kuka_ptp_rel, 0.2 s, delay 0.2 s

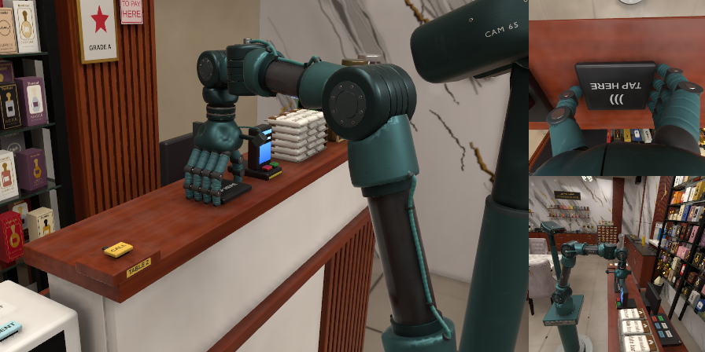R joints 17 15 80 0 85 -107, 510 -151 18, 0 0 -100, 0 100 0, 111, tips 0 -66 144, 35 63 147, 12 63 147, -12 63 147, -35 63 147. Camera -76 679 386, 47 -82 -32, -86 -51 3

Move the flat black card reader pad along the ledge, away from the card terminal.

PTP_REL {A1 -0.04, A2 0.00, A3 0.00, A4 0.23, A5 0.00, A6 -0.19}
GRIP(90.4)
SET_thumb({thumb_x 0.0, thumb_y 18.1, thumb_z 1.1})
SET_index({index_x 0.0, index_y -7.4, index_z 1.0})
SET_middle({middle_x 0.0, middle_y -9.2, middle_z 1.1})
SET_ring({ring_x 0.0, ring_y -8.1, ring_z 1.0})
SET_little({little_x 0.0, little_y -8.0, little_z 1.0})
